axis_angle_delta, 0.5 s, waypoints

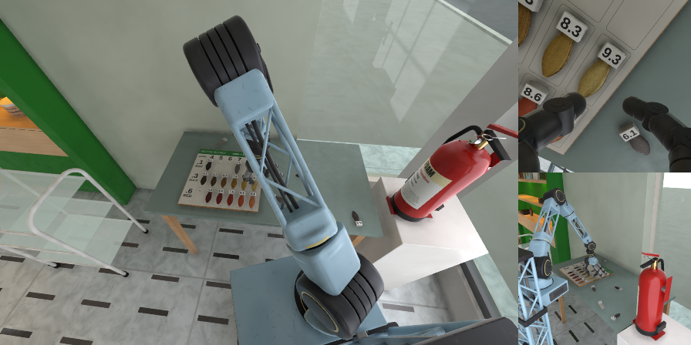R 625 50 78, 1 0 -100, 22 -98 0, 38, tips 0 -32 176, 30 123 159, 0 29 178, -30 119 162. Camera 14 186 916, 61 -14 -78, -23 -97 0

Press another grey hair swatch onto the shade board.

position: -7.2 -6.3 -0.7; rotation: 0.00 0.01 1.00 37.0; gripper: 3.8; thumb: 0.0 0.0 0.0; index: 0.0 0.2 -0.2; middle: 0.0 0.0 0.0; ring: 0.0 0.5 -0.5
